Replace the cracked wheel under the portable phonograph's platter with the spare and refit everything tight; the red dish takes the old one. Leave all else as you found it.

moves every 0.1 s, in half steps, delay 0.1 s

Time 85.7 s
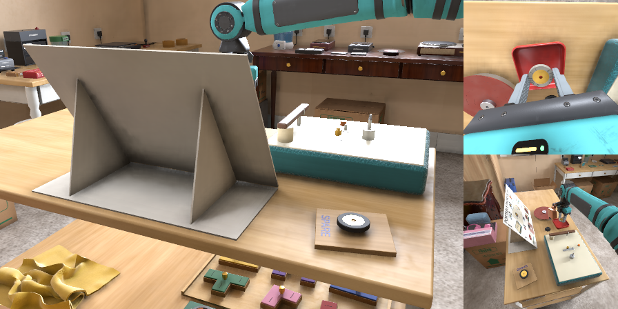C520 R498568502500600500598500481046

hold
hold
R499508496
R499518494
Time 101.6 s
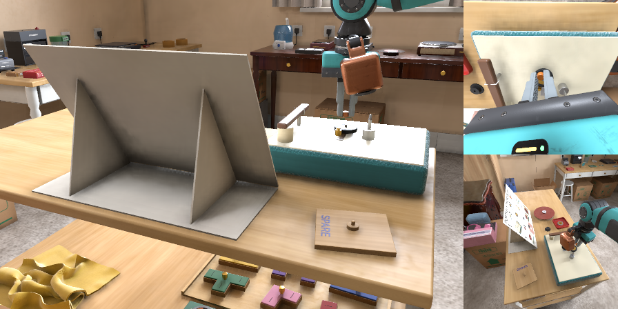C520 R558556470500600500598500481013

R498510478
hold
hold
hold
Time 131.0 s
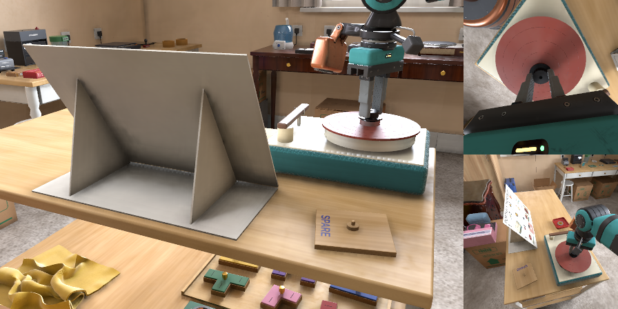C520 R566551454500600500415500448028

R502498496500628500500
R501498498498630499500
R502498498498630500500
R502498498498628500500
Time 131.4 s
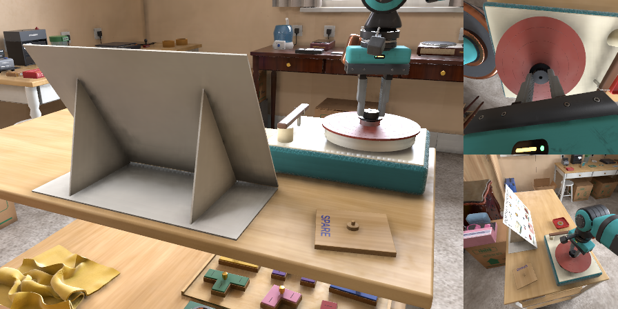C520 R566551454500600500403500523028

R501498497500628500500
R501498497500628500500
R500498497500628500500
R501498498500618500500
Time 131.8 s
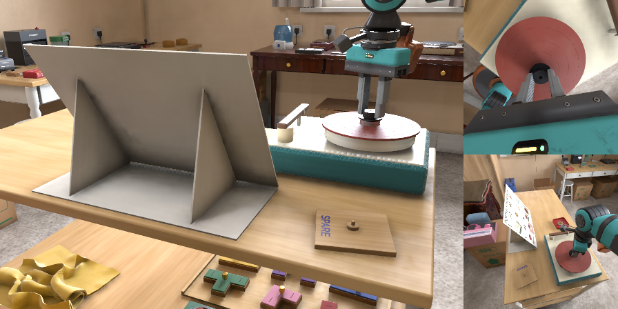C520 R566551454500600500447500585028

R501498498499602502500
R501498498499568502500
hold
hold
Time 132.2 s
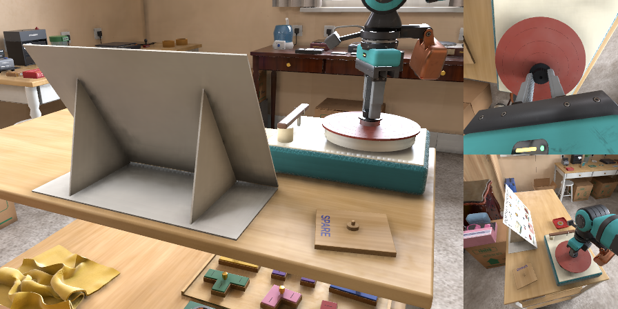C520 R566551454500600500502500600028

hold
hold
R500498498500500500515
R500498498500500500514
hold
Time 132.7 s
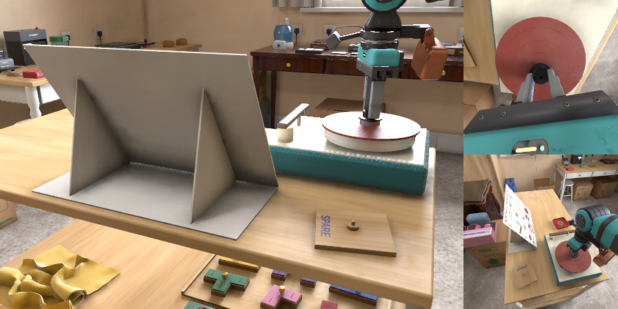C520 R566551454500600500502500600034

hold
R502498500500482500500
R502498500500450500500
R502498500500416500500
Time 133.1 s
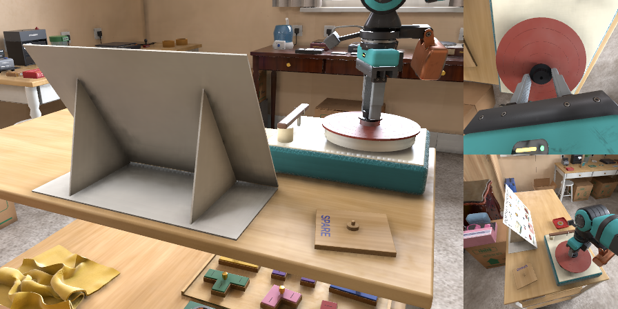C520 R566551454500600500497500600042

R502498500500390500500
R502498498500378500500
R503498499500372500500
R503498499502372501500
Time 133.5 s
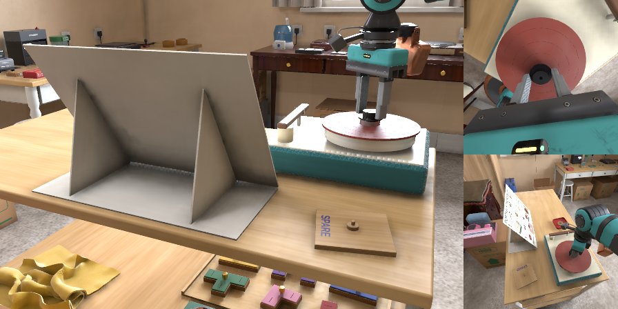C520 R566551454500600500445500584042

R503498500501370501500
R502496499501370502500
R502496499500370500500
R502496500500372500500
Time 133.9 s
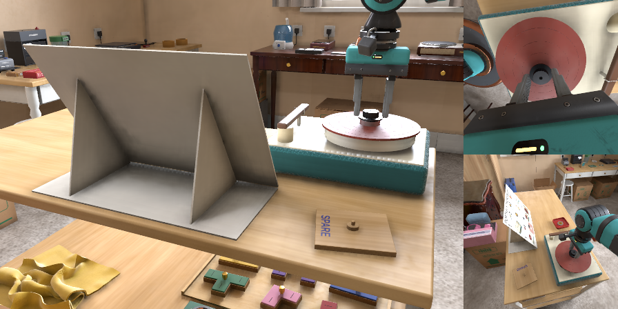C520 R566551454500600500402500521042

R502498500500372500500
R502498500500372502500
R503498499499372502500
R503498499500372500500
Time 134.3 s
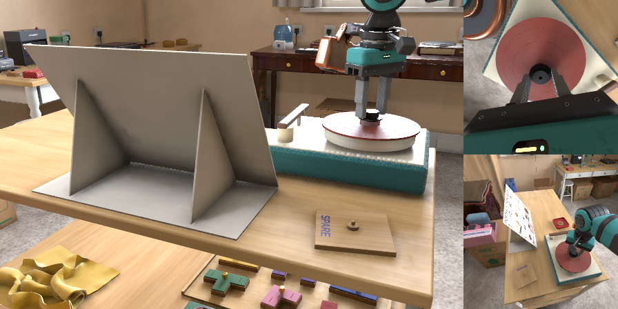C520 R566551454500600500416500446042

R501498499500370500500
R500498500500370500500
R502498499500370500500
R502498500500372500500
